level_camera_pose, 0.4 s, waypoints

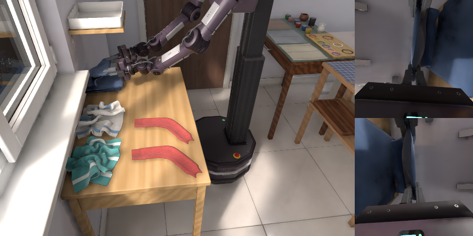R -390 708 1372, -94 20 -28, -20 -98 -3, 8. L -376 710 1243, -98 20 5, 20 98 2, 8. Base. Camera 1577, 0 64 77, 100 0 0
R403677593406520472480402497008 L406677561402520505520598502008 B500500500

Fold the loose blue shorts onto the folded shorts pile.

R410678594407524472476403497005 L413678561403524506524597502006
